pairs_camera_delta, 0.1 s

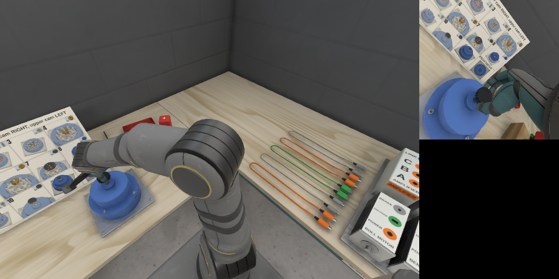R -349 120 602, 0 70 71, -67 -53 52, 32, tips 13 16 104, 21 61 105, 6 61 105. Base. Camera 670, 0 -70 -71

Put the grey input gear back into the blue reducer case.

position x=+0 y=+8 z=+7 grip=-15 thumb thumb_x=+4 thumb_y=+35 thumb_z=-13 index index_x=-3 index_y=-18 index_z=-5 middle middle_x=-1 middle_y=-18 middle_z=-7 | base forward=+0 left=+0 turn_left=+0.0
